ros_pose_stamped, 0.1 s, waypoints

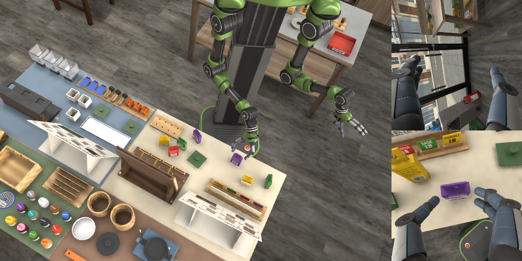R 504 -65 889, 49 -37 -79, -59 -81 0, 65, tips 0 -42 145, 12 40 146, -12 41 146. L 443 523 1060, 67 56 -50, -38 -32 -87, 126, tips 0 75 145, 12 -74 147, -12 -74 147. Base. Camera 1331 -444 2602, -49 6 -87, -1 100 8
right_pose: {position: {x: 0.5037, y: -0.0655, z: 0.8894}, orientation: {x: 0.899, y: -0.293, z: 0.309, w: 0.103}}
right_gripper: {position: 0.0653}
right_thumb: {thumb_x: 0.0000, thumb_y: -0.0418, thumb_z: 0.1453}
right_index: {index_x: 0.0115, index_y: 0.0404, index_z: 0.1464}
right_middle: {middle_x: -0.0115, middle_y: 0.0408, middle_z: 0.1463}
left_pose: {position: {x: 0.4429, y: 0.5233, z: 1.0599}, orientation: {x: -0.783, y: 0.367, z: -0.212, w: 0.455}}
left_gripper: {position: 0.1261}
left_thumb: {thumb_x: 0.0000, thumb_y: 0.0752, thumb_z: 0.1454}
left_index: {index_x: 0.0115, index_y: -0.0741, index_z: 0.1465}
left_middle: {middle_x: -0.0115, middle_y: -0.0741, middle_z: 0.1465}
base: {forward: 0.0000, left: 0.0000, turn_left: 0.000}

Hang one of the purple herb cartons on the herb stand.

right_pose: {position: {x: 0.5118, y: -0.0712, z: 0.8766}, orientation: {x: 0.899, y: -0.299, z: 0.302, w: 0.105}}
right_gripper: {position: 0.0655}
right_thumb: {thumb_x: 0.0000, thumb_y: -0.0420, thumb_z: 0.1453}
right_index: {index_x: 0.0115, index_y: 0.0413, index_z: 0.1462}
right_middle: {middle_x: -0.0115, middle_y: 0.0412, middle_z: 0.1463}
left_pose: {position: {x: 0.4424, y: 0.5229, z: 1.0604}, orientation: {x: -0.782, y: 0.373, z: -0.212, w: 0.452}}
base: {forward: 0.0000, left: 0.0002, turn_left: 0.001}
